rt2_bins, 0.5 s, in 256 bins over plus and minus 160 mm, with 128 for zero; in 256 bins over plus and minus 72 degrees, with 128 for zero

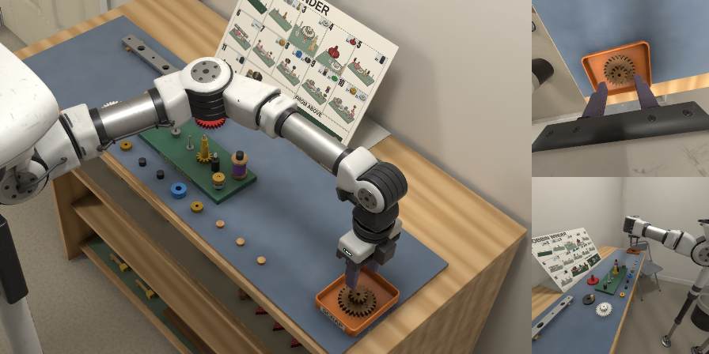R 602 -494 93, 0 0 -100, 100 -6 0, 45. Base. Camera -184 -929 1235, 53 45 -72, 69 -72 5

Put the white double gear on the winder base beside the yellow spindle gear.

0 128 200 162 128 128 128 151 128 128 128
